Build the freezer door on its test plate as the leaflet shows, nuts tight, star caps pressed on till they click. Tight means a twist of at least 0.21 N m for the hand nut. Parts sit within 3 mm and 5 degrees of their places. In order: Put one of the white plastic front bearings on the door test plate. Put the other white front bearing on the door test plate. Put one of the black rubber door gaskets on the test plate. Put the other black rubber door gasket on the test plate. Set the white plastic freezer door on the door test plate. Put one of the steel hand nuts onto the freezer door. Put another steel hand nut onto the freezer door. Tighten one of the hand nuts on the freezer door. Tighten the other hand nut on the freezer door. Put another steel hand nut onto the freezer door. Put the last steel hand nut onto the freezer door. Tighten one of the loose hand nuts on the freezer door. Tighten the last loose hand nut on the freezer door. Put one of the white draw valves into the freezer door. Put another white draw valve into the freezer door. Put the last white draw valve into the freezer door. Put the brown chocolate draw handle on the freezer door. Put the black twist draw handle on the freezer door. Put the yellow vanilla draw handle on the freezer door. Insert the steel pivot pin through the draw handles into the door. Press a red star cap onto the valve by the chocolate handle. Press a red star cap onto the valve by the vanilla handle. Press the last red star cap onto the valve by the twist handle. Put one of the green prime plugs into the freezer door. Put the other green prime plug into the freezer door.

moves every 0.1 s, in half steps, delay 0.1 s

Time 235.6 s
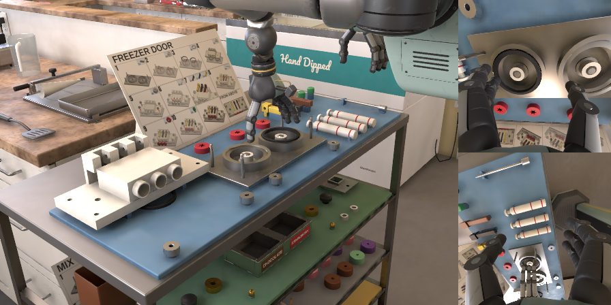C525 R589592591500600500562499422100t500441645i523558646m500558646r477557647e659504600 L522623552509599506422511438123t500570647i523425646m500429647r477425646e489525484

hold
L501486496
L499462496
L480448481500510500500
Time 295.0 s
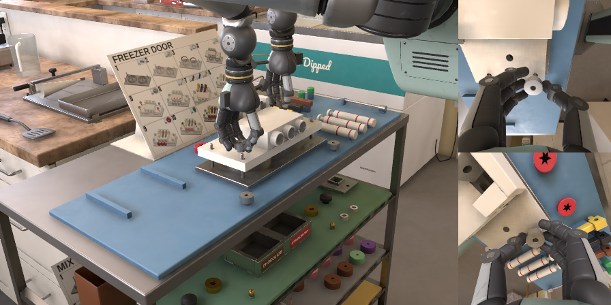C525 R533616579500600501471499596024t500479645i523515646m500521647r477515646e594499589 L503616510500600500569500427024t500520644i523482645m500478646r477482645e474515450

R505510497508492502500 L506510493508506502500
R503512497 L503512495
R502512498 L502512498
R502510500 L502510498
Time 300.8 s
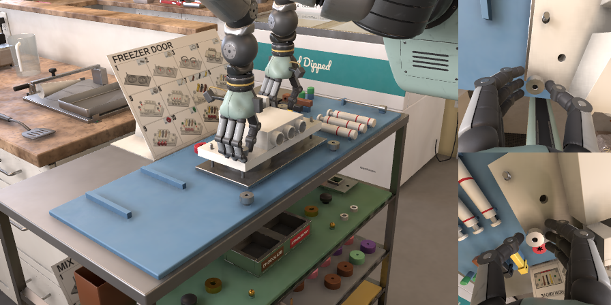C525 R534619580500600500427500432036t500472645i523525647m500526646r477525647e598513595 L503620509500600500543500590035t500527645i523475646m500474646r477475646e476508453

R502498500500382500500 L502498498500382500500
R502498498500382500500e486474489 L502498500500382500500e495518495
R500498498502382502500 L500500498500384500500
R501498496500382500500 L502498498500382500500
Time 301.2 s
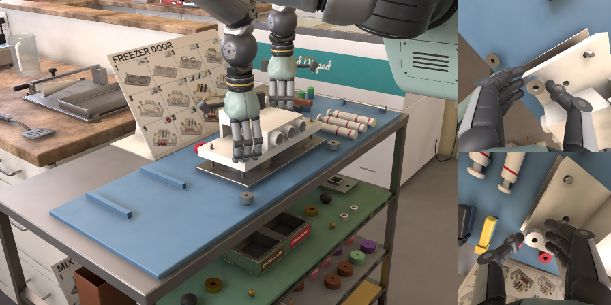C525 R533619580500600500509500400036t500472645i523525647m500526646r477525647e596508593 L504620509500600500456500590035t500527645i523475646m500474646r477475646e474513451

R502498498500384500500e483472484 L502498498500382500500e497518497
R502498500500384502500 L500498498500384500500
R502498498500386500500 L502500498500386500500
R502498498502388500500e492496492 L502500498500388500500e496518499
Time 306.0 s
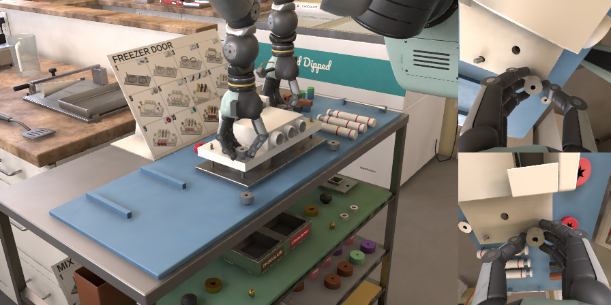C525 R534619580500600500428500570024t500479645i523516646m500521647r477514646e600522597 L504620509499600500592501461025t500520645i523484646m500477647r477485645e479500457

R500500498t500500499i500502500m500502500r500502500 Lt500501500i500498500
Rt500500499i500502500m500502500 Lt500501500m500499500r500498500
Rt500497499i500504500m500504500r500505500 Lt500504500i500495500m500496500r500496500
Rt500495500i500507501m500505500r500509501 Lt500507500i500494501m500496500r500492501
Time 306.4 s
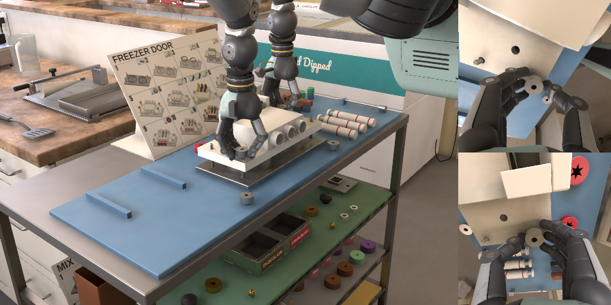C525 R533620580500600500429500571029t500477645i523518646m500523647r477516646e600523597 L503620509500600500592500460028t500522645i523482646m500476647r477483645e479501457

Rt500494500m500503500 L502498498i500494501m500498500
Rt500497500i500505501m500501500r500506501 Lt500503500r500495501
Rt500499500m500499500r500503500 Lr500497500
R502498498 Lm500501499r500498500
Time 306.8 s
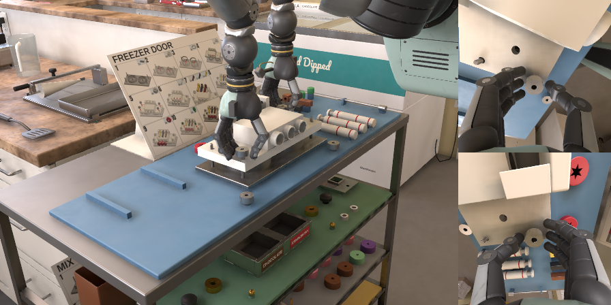C525 R533620580500600500429500571036t500472645i523525647m500526647r477525647e600523597 L504620509500600500592500460036t500528645i523476647m500474647r477475646e479501457

Rr500501500 Li500499500
Rm500499500 Lm500501500
R502498498500486500500 L500498498500484500500
R500498498500440500500 L500498498500440500500
R500498498502400500500e489476493 L500498500500400500500
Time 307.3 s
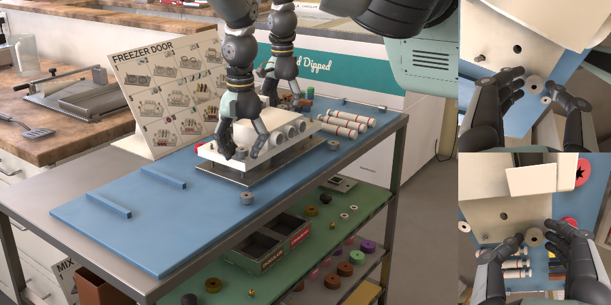C525 R533620580500600500416500555036t500472645i523525647m500526647r477525647e600522597 L503620509500600500598500480035t500528645i523475647m500475647r477475646e478502456

R500498498502386502500 L500498498500386500500e493522494
R500498498500384500500 L503498497500384500500
R502498498500384500500 L502498498502384500500
R502498498500382500500e490476491 L500498498502382500500e492522490
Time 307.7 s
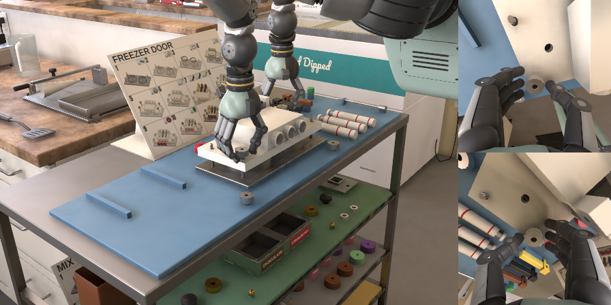C525 R533620580500600500404500470036t500472645i523525647m500526647r477525647e599516596 L503620509500600500578500563035t500528645i523475647m500475647r477475646e476507454

R502498498500382500500 L500498498500382500500
R500498498500382500500 L502500498500382498500
R500498498500382500500e486474489 L502500498500382500500e495520495
R502498500500382500500 L502498498500382500500
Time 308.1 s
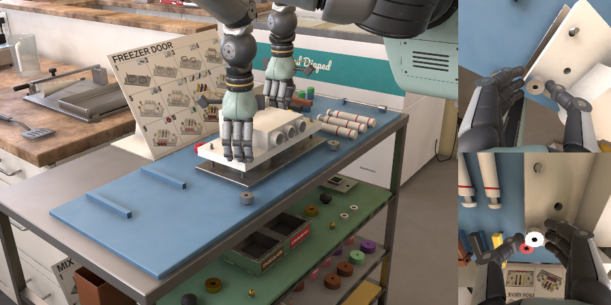C525 R533620580500600500465500406036t500472645i523525647m500525647r477525647e597510594 L503620509500600500498500600035t500528645i523475647m500475647r477475646e475511452

R502498500502384500500 L502498498500384500500
R502498498502382500500e485472484 L500500498500382500500e496518499
R502498498500382500500 L500500500500382500500
R502498498500384500500e484472482 L502498498500384500500
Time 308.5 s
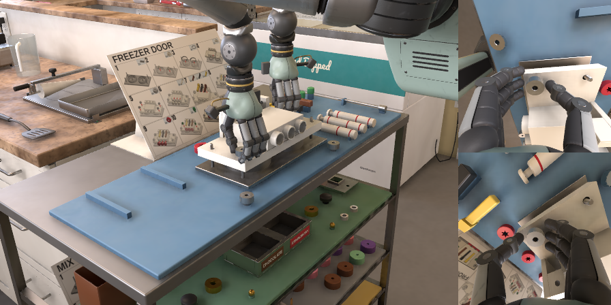C525 R533620580500600500551500414036t500472645i523525647m500525647r477525647e594504591 L503620509500600500421500561035t500528645i523475647m500475647r477475646e474515450

R502498498500386500500e488488489 L502498498500386500500
R502496498500386500500 L502498498500386500500
R502498498500388500500e498502500 L502498498500388500500
R502498498500390500500e501510504 L502498498500388500500e500500502
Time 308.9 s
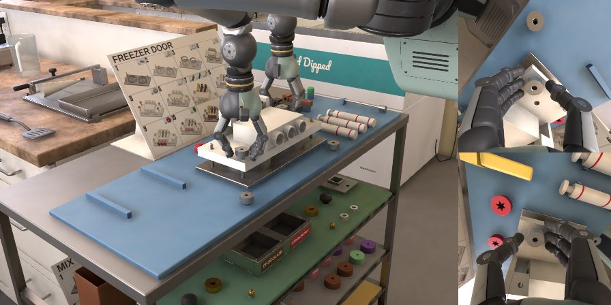C525 R533619580500600500599500484036t500472645i523525647m500525647r477525647e593501589 L503620509500600500402500480035t500528645i523475647m500475647r477475646e473519449

R504500499500388500500e498506502 L502498500500388500500e503488505
R502498500500388502500e497498497 L502498500500388500500
R502498498500388500500e497498497 L502500498500388500500
R502498498502388500500e498506500 L500500498500388500500e499496504
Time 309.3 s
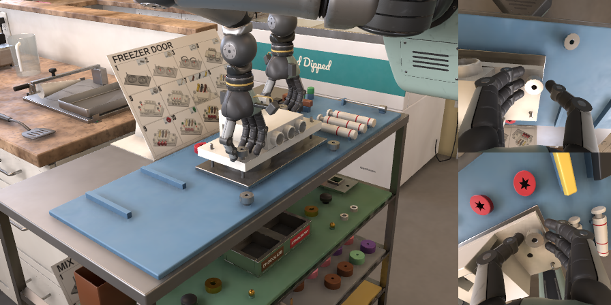C525 R533619580500600500577500564036t500472645i523525647m500525647r477525647e593501589 L503620509500600500452500413035t500528645i523475647m500475647r477475646e473520449

R500500498500388500500e500508502 L500498498502388500500e502490502
R502500498500388500500i500499500m500499500r500499500e496504499 L502498498502388500500t500498499i500501500m500501500
R502498498500386500500t500504500i500496500m500496500r500496500 L504498499500386498500t500494499i500504500m500505500r500504500
R502498498500386500500t500505500i500495500m500495500r500495500 L502500498500386498500i500505500m500505500
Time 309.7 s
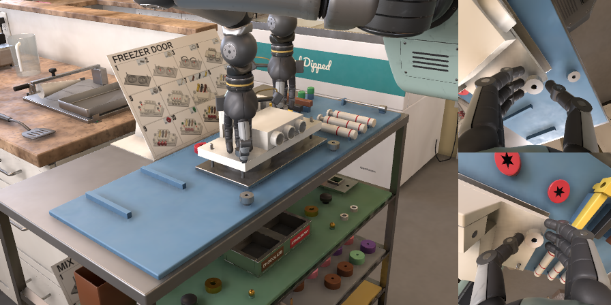C525 R533620580500600500513500599035t500472645i523524647m500525647r477525647e593502590 L503620509500600500524500403034t500527645i523475647m500475647r477475646e473519449

R500498498500418500500t500505500i500495500m500495500r500495500 L500500498500418500500t500495500i500505500m500505500r500505500e500510500
R500498498500468500500t500505500i500495500m500495500r500495500 L500498498500468500500t500495500i500505500m500505500r500505500
Rt500505500m500499500 Lt500498500i500501500m500501499r500501500
R504498501500500502500t500503499i500499499m500498499r500500499 Lt500497499i500501500m500503499
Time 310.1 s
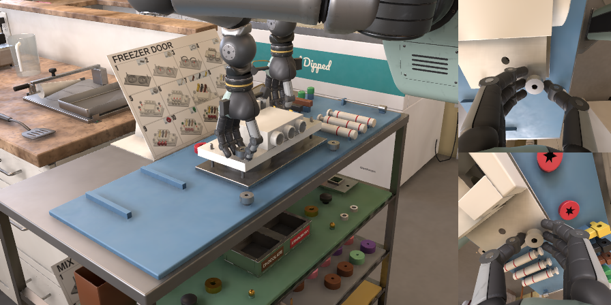C525 R533620580500600500466500594026t500477645i523518647m500521647r477518647e592499587 L503620509500600500566500425026t500522645i523481647m500479647r477481646e473521448

Rt500506498i500499499m500496499r500499499 Lt500494498i500502499m500505498r500501499
R502500498500502500500 Li500502499
R502500498500536500500t500507498i500498500m500495499r500498500e505526513 L502498500500534502500t500494498i500503499m500506498r500503499
R502498498500584500500e515548526 L502498500500584502500r500502500
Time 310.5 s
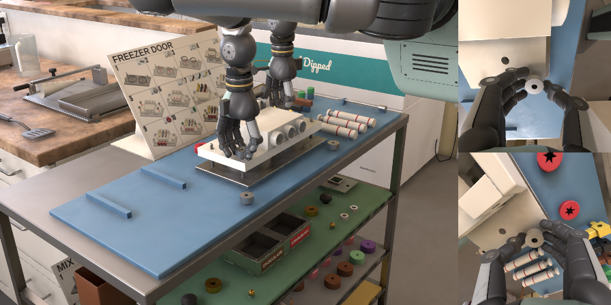C525 R533620580500600500477500597025t500479645i523517646m500521647r477517646e593501589 L503620509500600500558500418024t500521645i523483646m500479647r477481646e473521449

R502498500500610500500m500494498r500498500e518560529 L504498501500610500500
R502500502500618500500i500498500 L504498501500618500500m500506499
R502500500500618500500 L504500501500620500500
R502498500500618500500m500494499r500499500 L502500500500618500500e506478512
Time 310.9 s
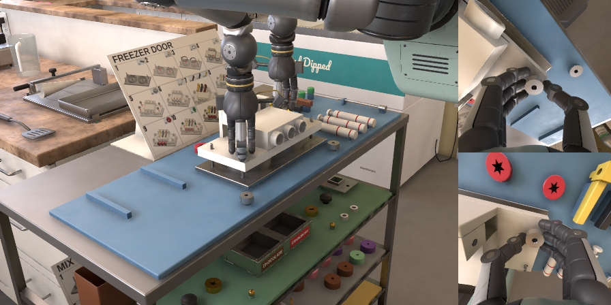C525 R533620580500600500549500587024t500479645i523515646m500520647r477516646e596509593 L503620509500600500486500401024t500521645i523484646m500479647r477483646e473518449

R502498500500620500500 L502498500500618500500
R504498501500618500500e501522504 L504498501500618502500
R504500499500616500500t500506498m500493498 L504500501500618502500t500494498
R502500498500618500500e498522502 L504498501498620500500
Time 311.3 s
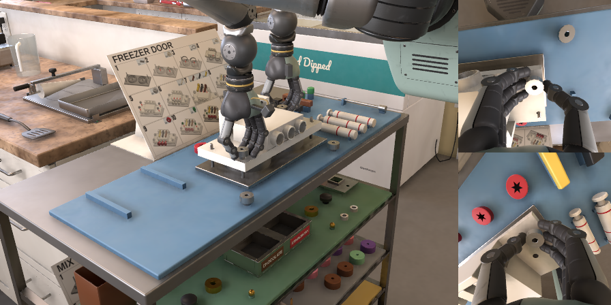C525 R533620580500600500600500504024t500479645i523514646m500521647r477515646e599516596 L503620510499600500409500459024t500521644i523484646m500480647r477483646e475513452

R502500498500618500500 L504498501498618500500
R502500498500618500500 L504500499500618500500e508480512
R503500497500620500500e500520502 L504500499500618500500
R503500497500618500500e496504499 L504500499500618500500
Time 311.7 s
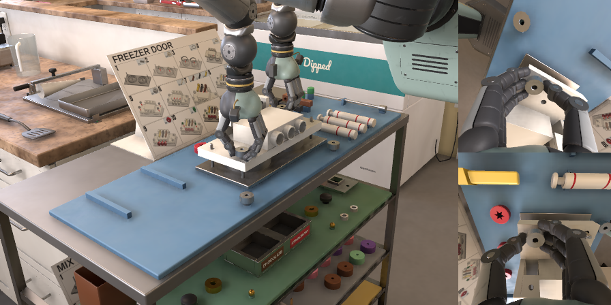C525 R533620580500600500565500424023t500480644i523514646m500521647r477515646e600520597 L503620510500600500411500546024t500521644i523484646m500480647r477483646e476508454

R503500497500616500500 L505500497500618500500
R500500498500618500500e496506499 L505498497500620500500
R500500498500618500500e493492496 L505498497500618500500
R500498498500618500500e493498496 L505500495500618500500
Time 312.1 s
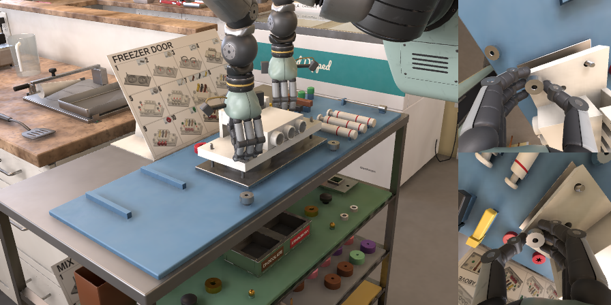C525 R534620580500600500482500402023t500480644i523514646m500521647r477515646e599520596 L504620510500600500481500598024t500521644i523484646m500479647r477483646e478504456

R500498498500618502500e497498497 L503500495500618500500e503492503
R500498498500618502500e496500499 L503498495500618500500e500500498
R500498500500618500500e493504496 L503498495500618500500
R498498500500618500500e493502496 L501500496500618500500e500504502
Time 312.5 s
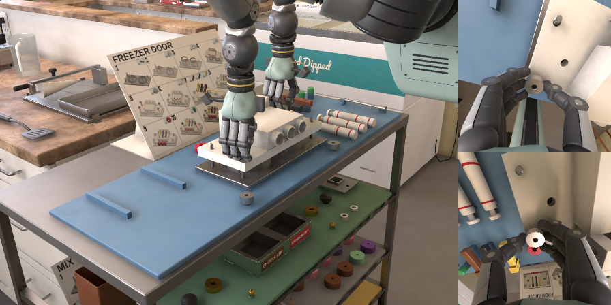C525 R534620580500600500412500453023t500480644i523514646m500521647r477515646e600520597 L504620510500600500565500576024t500521644i523484646m500479647r477483646e479501456

R498498500500618500500e496506499 L501500496500618500500
R500500498500618500500e497502497 L499500496500618500500e503494503
R500500500500620500500 L498500498500618502500
R500498500500618500500t500505499e502516502 L500500498500618502500t500495499
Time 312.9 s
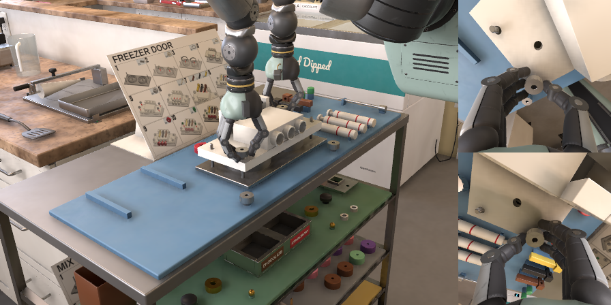C525 R534620580500600500408500540024t500479644i523514646m500521647r477515646e600521597 L504620509500600500600500497024t500520644i523484646m500479647r477483646e480500457

R500500500502582500500t500502500m500497499 L498500498500582500500t500498499m500503499
R500500500502536500500t500500499m500501500 L498500498500534500500t500501500m500499500
Rt500500499i500501500r500501500 L500500498500508500500i500499500r500499500
Rt500500499m500501500 L500500498t500501500m500499500
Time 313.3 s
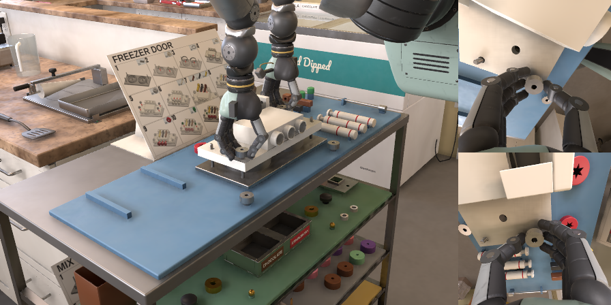C525 R534620580500600500430500571026t500477645i523514646m500521647r477515646e600523597 L503620509499600500592501460026t500522644i523484646m500478647r477483646e480498458

Rt500499500i500502500m500502500r500502500 Lt500501500i500498500m500499500r500498500
Rt500499500i500503500m500503500r500503500 Lt500502500i500497500m500498500r500497500
Rt500495500i500507500m500505500r500507500 Lt500505500i500495500m500496500r500495500
Rt500494500i500509500m500503499r500508500 Lm500496500
Rr500507501 Lt500503500i500495500r500497500
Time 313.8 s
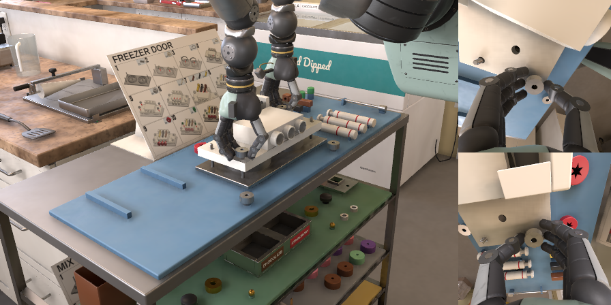C525 R533620580500600500429500571033t500474645i523519646m500525647r477520646e600523597 L503620509500600500592500460032t500525645i523480646m500475647r477479646e480498458

Rt500499501i500504501 Lm500500499r500497500
Rt500501500 Li500497501r500498501
R503498497500498500500i500501500 L502498498500498500500i500498501r500498501
R503498497500464500500t500501500 L502496498500464500500
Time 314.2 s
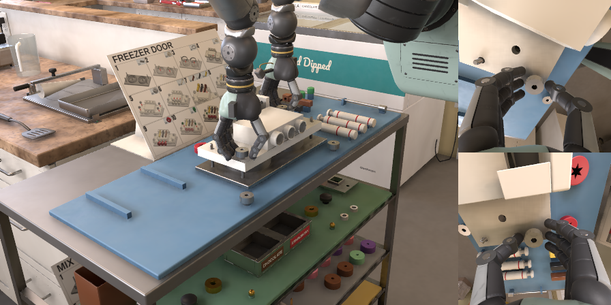C525 R533620580500600500429500571036t500472645i523525647m500526646r477525647e600523597 L503620509500600500592500460035t500527645i523476646m500474647r477476646e480498458

R502496498500416500500 L504496499500416500500i500499500e486532489
R500496498500390500500 L502498498500390500500e480546481
R500498498500382500500e488472491 L500500498500382500500
R500498498500382500500 L500498498500382500500
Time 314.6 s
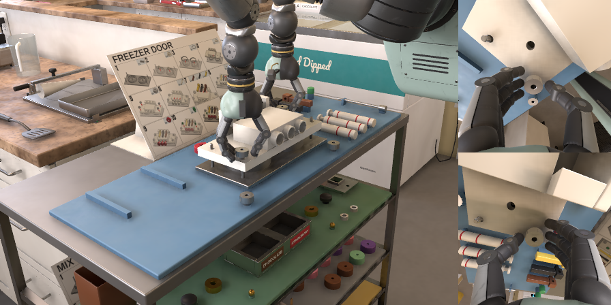C525 R533620580500600500401500515035t500473645i523525646m500526646r477525647e599518596 L504620509500600500597500523035t500527645i523475646m500474646r477475647e477505455

R502498498500382500500 L502498500500382500500
R502500498500382500500e488478491 L504498501500382500500
R502498500500382500500 L502498498500382500500
R502498500500382500500 L500500498500382500500e495520495
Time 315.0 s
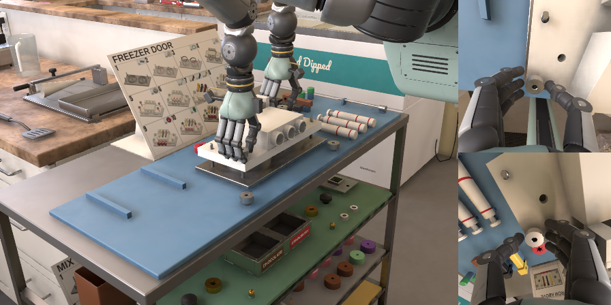C525 R533620580500600500427500432035t500473645i523525646m500526646r477525647e597513594 L504620510500600500543500590035t500527645i523475646m500474646r477475647e475510452

R502498498500382500500e485474486 L500500498500382500500
R502498498502380500500 L502498498500380502500
R500498498500382500500 L502498498500382502500e496516499
R502498498500384500500 L502500498502382500500e498506498
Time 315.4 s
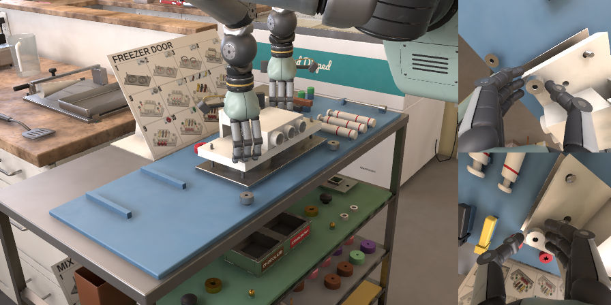C525 R533620580500600500509500400035t500473645i523525646m500526646r477525647e595507592 L504620509500600500455500589035t500527645i523475646m500474646r477475647e474514451

R500496498500384502500e486470482 L502498498502384500500
R503498497500384500500e490484490 L502498498500386500500
R502498498500388500500 L500498498500386500500
R502500498500388500500e496504499 L500500498500386500500
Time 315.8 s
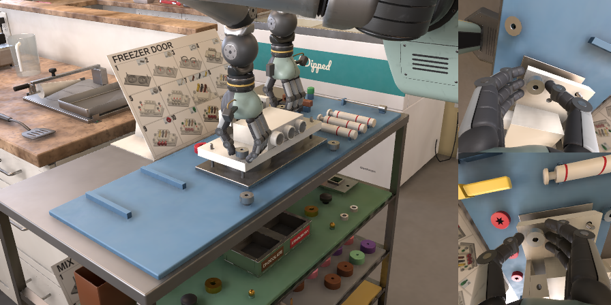C525 R533620580500600500576500435035t500473645i523525646m500526646r477525647e593502590 L504620509500600500406499533035t500527645i523475646m500474646r477475647e474515451

R500498500500388500500 L502500498500388500500
R502498500500388500500e498504500 L502500498500388500500e498514500
R502498498500388502500e501510504 L502498498500388500500e500502500
R505500497500386500500e498506502 L502498498500386500500e502496502
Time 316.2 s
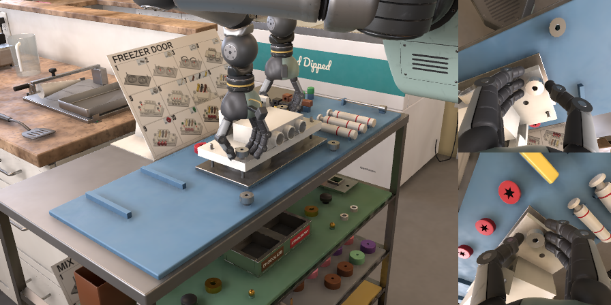C525 R533620580500600500597500525035t500473645i523525646m500526646r477525647e593502590 L503620509499600500420500441035t500527645i523475646m500474646r477475647e473519450

R502498498502388500500e496504499 L504498501500390500500e503490505
R502498498502388500500 L502498500502388500500
R502498498500388500500e497498497 L502498498502388500500e498510498
R500498500500386500500t500502500i500498500m500498500r500497500 L500500498500386500500t500498500i500502500m500502500r500503500
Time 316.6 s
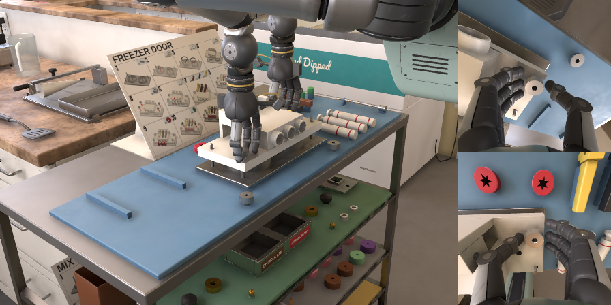C525 R533620580500600501544500590035t500473645i523525646m500526646r477525647e593502589 L504620510499600500492500400035t500527645i523475646m500474646r477475647e473519450

R502502500500386500500t500505500i500496500m500496500r500495500 L502502498500386500500t500496500i500505500m500505500r500505500
R502500500500400500500r500495500 L502502498500398500500r500505500e497514497
R502498498500442500500t500505500i500496500m500496500r500495500e492494492 L502500498500442500500t500496500i500505500m500504500r500505500
R502498498500482500500t500499500i500496500m500496500r500496500 L502498498500482500500t500496500i500505500m500499500r500504500
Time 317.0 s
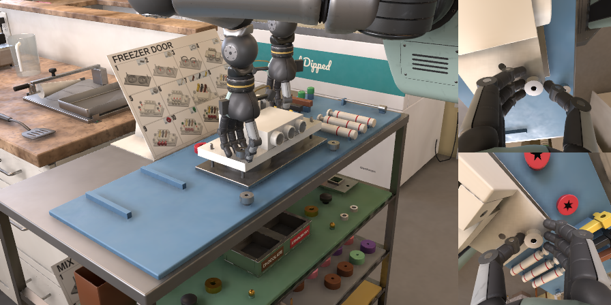C525 R533620580500600500469500595029t500476645i523522646m500522646r477521647e591498587 L503620510500600500564500423028t500524645i523479646m500478647r477479647e473522449

Rt500499500i500496501m500496501 L502498498t500496500m500499500
Rt500502499i500501500m500501500r500499500 Lt500498500i500500499m500503500
Rt500507498i500500499m500500499r500499499 Lt500497498i500500499m500504499r500501499
R502500498500502500500t500509498i500499499m500499499r500498499 L502498500502502500500t500499499i500498500m500503499r500500499
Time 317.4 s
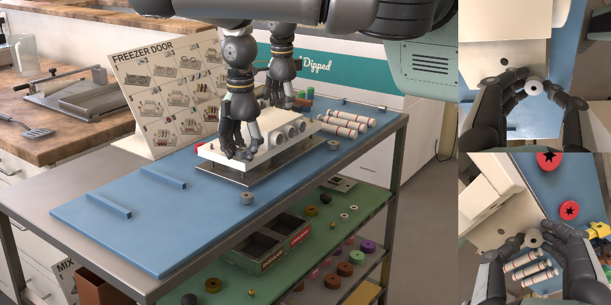C525 R533620580500600500466500594027t500476645i523519646m500521647r477518647e591498587 L504620509500600500566500425027t500522645i523482646m500477647r477482647e473522449

R502500498500536500500t500507498i500499499e509526516 L502498500500536500500t500497499i500501500m500504499r500501499
R500498500500584500500m500497500e523556534 L502498498500584500500r500501500
R502498502500610500500m500496499 L502498500500610500500
R504500501500618500500 L502498500500618502500t500497499
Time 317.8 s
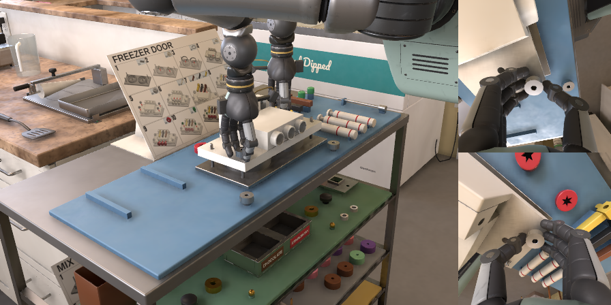C525 R533620580500600500518500598024t500479644i523518645m500521647r477516646e595507592 L503620509500600500520500402025t500521644i523483646m500478647r477484646e473521449

R504500501500618500500t500505499i500499501r500499500 L502498500500618500500t500496499m500504499r500501500e503480507
R504498501500618500500 L502498498500618500500t500495499i500501500
R504498501500618500500i500499500 L502498498500618500500m500504499r500501500
R504500501500618500500t500506499m500496499r500499500 L502500500500618500500t500495499i500501500m500505499r500501500e506482512
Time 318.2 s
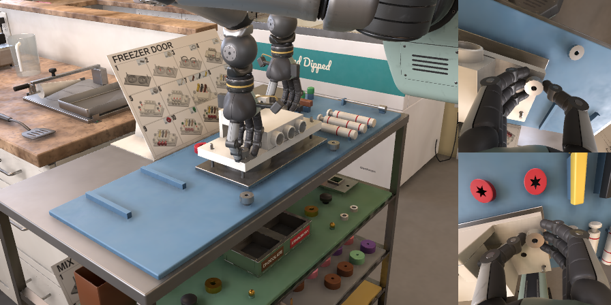C525 R533620580500600500588500547024t500479645i523518646m500521646r477515646e598513595 L503620509500600500436500423024t500520644i523483646m500478647r477484646e474517450

R502500498500618500500e501522504 L504498501500618502500
R502498498500618500500 L504498501500618502500i500501500r500501500
R504498499500618500500i500499500m500495499r500499500 L504500501500620500500t500494498
R505498497500616500500m500494499e498522500 L502500498500618500500e506482510
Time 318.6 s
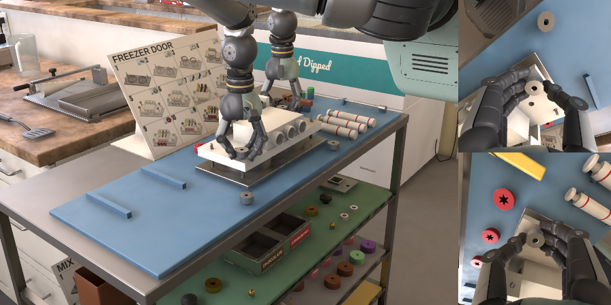C525 R533620580500600500596500471024t500480645i523517646m500521647r477515646e599517596 L503620510499600500400499492024t500521645i523484646m500479647r477485646e475513452

R503498497500618500500 L502498498500618500500
R503500497498618500500e496510499 L504498499500616500500
R503498497498616500500t500506498r500499500e493502496 L504498499500616500500
R501498496500616500500 L504498499500618500500
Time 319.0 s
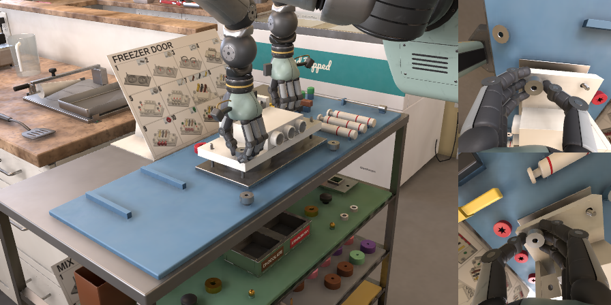C525 R534620580500600500526500403024t500479645i523516646m500521647r477514646e600521597 L503621510500600501440500580024t500520644i523484646m500479647r477486646e476508454

R501498496500618500500e497504497 L505498497500618502500e511478515
R501498496500620500500e493492496 L503498497500620502500
R500498498500618500500e495500497 L503498497500620500500e505494507
R500498498500618500500e493500496 L503498497500618500500
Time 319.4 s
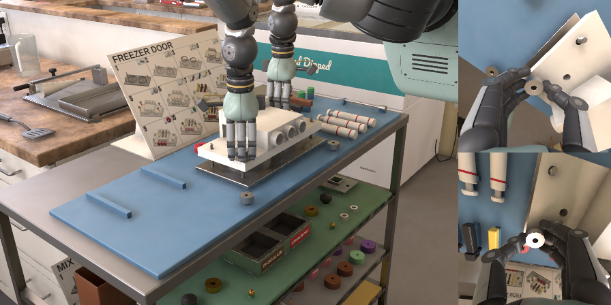C525 R534620580500600500441500419024t500480645i523516646m500521647r477513646e600521597 L503621510500600500526500597024t500520644i523484646m500478647r477486646e478504456

R500498498500618500500e496502499 L503498497500616500500m500506499e503494505
R498498498500618500500e495496497 L503498497500618500500e498508500
R498498500500620502500 L501498496500620500500e497512497
R498498500502620500500e497500497 L501498496500620500500r500501500e495514497
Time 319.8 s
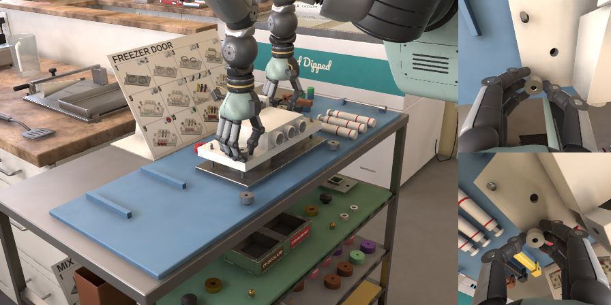C525 R534620580500600500400500496024t500479645i523516646m500521647r477513646e600521597 L504620510500600500591500540024t500520644i523484646m500478647r477486646e478504456

R500498500500618500500m500494498e495498497 L503498497500618502500i500501500
R498498500500616500500m500495498 L500498498500616500500t500495499
R500498500500582500500t500503499m500498499 L500498498500582500500t500498499m500503499
R500498502500536500500t500501500m500501500 L500498500500534500500t500501500i500499500m500500499r500499500
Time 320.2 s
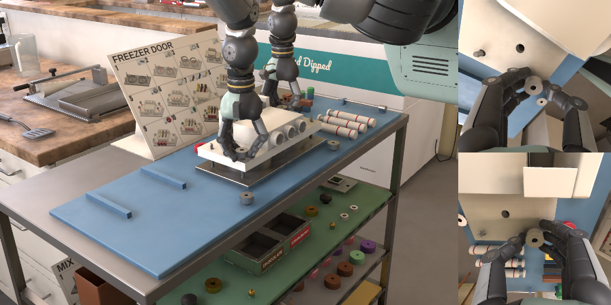C525 R534620580500600500427500568024t500479645i523516646m500521647r477513646e600523597 L504620510500600500593500463024t500520645i523485646m500478647r477486646e478503456

Rt500499500i500501500r500501500 L500498500500508500500m500499500
Rm500501500 Lt500501500i500498500m500499500r500498500
Rt500500499i500502500m500502500r500502500 Lt500501500i500498500m500499500r500498500
Rt500499499i500503500m500503500r500503500 Lt500502500i500497500m500498500r500497500
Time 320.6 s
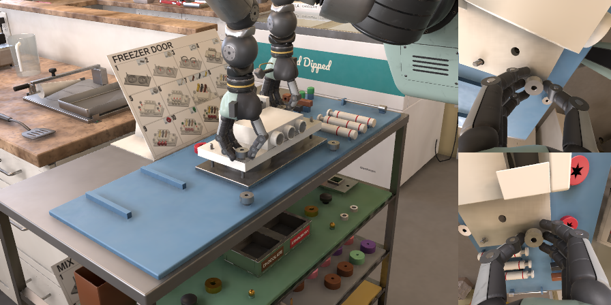C525 R533620580500600500429500571028t500476645i523517646m500522647r477514646e600523597 L504620510500600500592500460028t500522645i523484646m500477647r477485646e479503456

Rt500496499i500506500m500506500r500507500 Lt500506500i500493500m500495500r500493500
Rt500495500i500506501m500503500r500509501 Lt500506500i500493501m500497500r500491501
Ri500505501r500508501 Lt500504500i500494501m500499500
Rt500499500i500503501 Lt500501500
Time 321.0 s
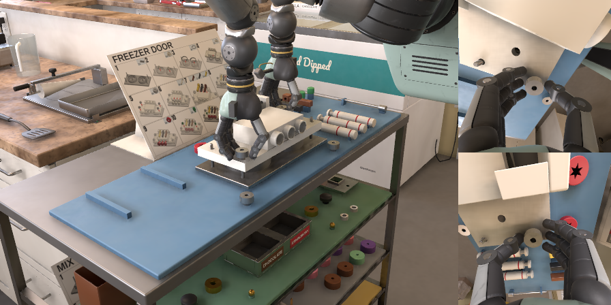C525 R533620580500600500429500571036t500472645i523523646m500526647r477522646e600523597 L503620510500600500592500460036t500527645i523477646m500473647r477477646e479503456

Ri500502500r500503500 Lr500498500
R503498497500498500500t500501500 L502498498500498500500i500499500m500501499
R503496497500464500500i500501500 L502496498500464500500
R502492498500416500500e495480497 L502494498500416500500i500499500
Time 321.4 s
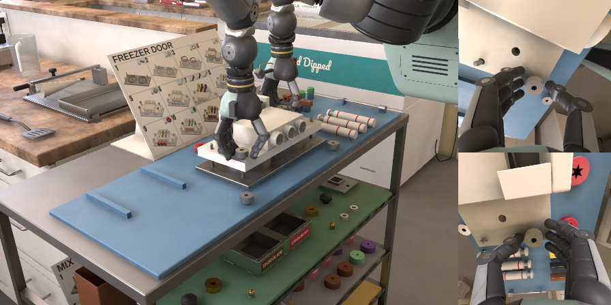C525 R533620580500600500422500562036t500472645i523525646m500526647r477525646e600522597 L504620510500600500596500471035t500527645i523475647m500474647r477475647e478503456

R502494498502390500500e491472494 L500494498500390500500
R502498498502384502500 L501498496500384500500
R502500498500382500500 L501500496502382500500
R502498500500384500500e490476491 L502500498502382500500
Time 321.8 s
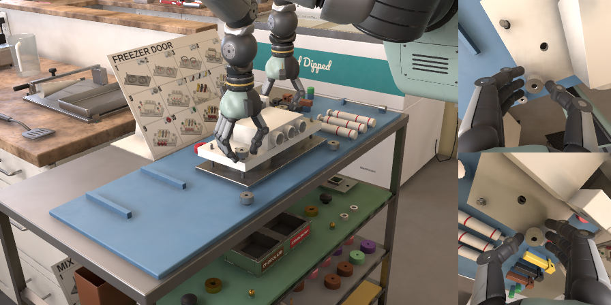C525 R534620580500600500402500481036t500473645i523525646m500526647r477525646e599517596 L503620509500600500584500554035t500527645i523475647m500475646r477475647e476508453

R500498498500382500500 L502500498500382500500
R502498498500380500500 L500500498500382500500e496518499
R502498498500384500500 L500498500500384500500
R502498498500382500500e487472487 L502498500500382500500
